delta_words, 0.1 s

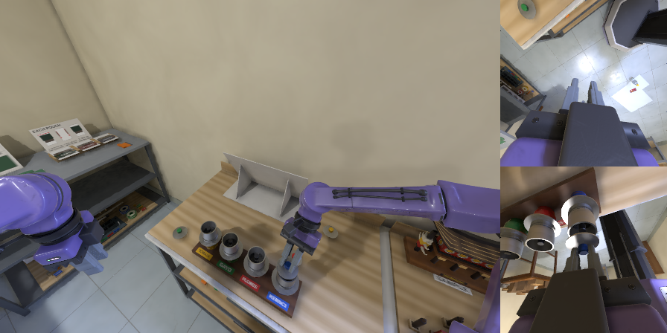R 110 516 243, -32 87 -39, 78 1 -63, 18. L -354 410 196, 0 100 0, 32 0 -95, 21. Base. Camera 713, 0 58 81, 100 0 0

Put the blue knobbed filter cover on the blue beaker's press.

R right 3 down 9 near 3 ccw 1 close 11 L left 1 B500500500
